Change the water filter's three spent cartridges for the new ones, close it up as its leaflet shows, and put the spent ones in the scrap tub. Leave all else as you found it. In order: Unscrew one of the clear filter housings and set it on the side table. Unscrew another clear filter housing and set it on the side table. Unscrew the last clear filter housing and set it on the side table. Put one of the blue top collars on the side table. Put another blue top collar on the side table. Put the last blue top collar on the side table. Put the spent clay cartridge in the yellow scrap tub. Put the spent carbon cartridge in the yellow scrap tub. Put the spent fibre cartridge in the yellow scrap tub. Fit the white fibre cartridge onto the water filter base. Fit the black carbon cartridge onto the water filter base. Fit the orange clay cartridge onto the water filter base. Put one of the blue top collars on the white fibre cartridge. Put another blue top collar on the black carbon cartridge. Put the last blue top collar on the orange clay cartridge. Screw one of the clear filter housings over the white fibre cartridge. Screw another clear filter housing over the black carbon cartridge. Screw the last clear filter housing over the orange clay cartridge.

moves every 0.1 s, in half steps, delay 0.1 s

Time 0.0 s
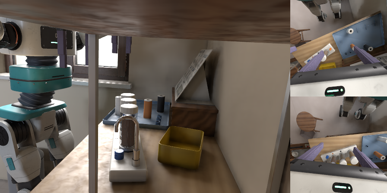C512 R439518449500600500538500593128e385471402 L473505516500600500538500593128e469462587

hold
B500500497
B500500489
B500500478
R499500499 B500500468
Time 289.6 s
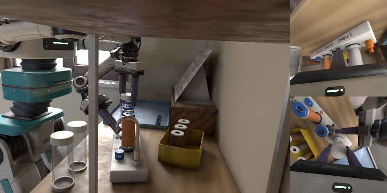C512 R485556469500600500431500572058e448485404 L478581455567560457553500585000e480497524

hold
R501500499500512500500
R501500499500524500500
R500500500500538500500e500492500
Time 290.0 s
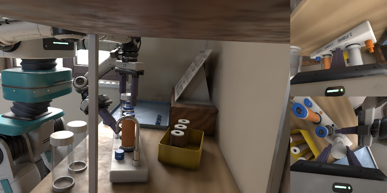C512 R485556469500600500434500575058e448485404 L478581455567560457553500585000e480497524

R500500500500552500500
R500502500500566500500
R500502500500576500500
R500500500500580500500e499490501
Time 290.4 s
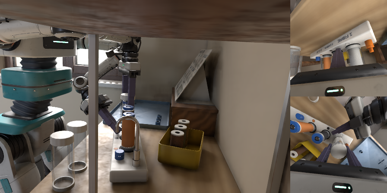C512 R485556469500600500467500594058e448484404 L478581455567560457553500585000e480497524

R500500500500580500500
R500500500500582500500
R500500500500580500500
R500502500500572500500e500490503
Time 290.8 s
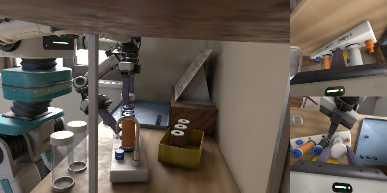C512 R485556469500600500527500596058e447482404 L478581455567560457553500585000e480497524

R500502500500562500500
R500502500500550500500
R500502500500540500500
R500502500500530500500
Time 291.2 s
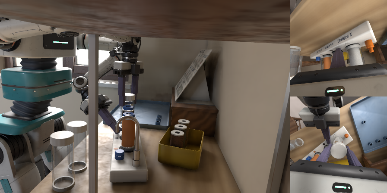C512 R485556469500600500568500573058e447481404 L478581455567560457553500585000e480497524

R500502500500522500500
R500502500500518500500
R500502500500518500500
R500502500500518500500
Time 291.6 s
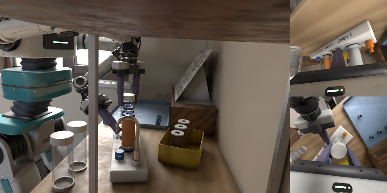C512 R485556469500600500581500559058e447481404 L478581455567560457553500585000e480497524

R500502500500518500500
R500502500500518500500
R500502500500516500500
R500502500500510500500
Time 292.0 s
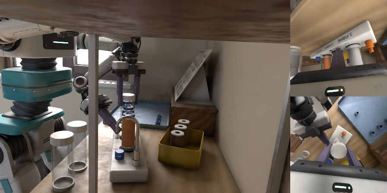C512 R485556469500600500588500547058e447481404 L478581455567560457553500585000e480497524

hold
hold
R500502500500510500500
R500502500500518500500e500492503
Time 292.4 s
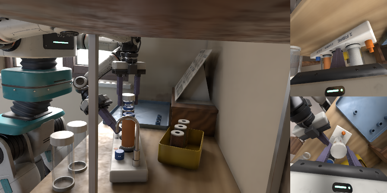C512 R485556469500600500590500544058e447481404 L478581455567560457553500585000e480497524

R500502500500520500500
R500502500500520500500
R500502500500516500500
hold
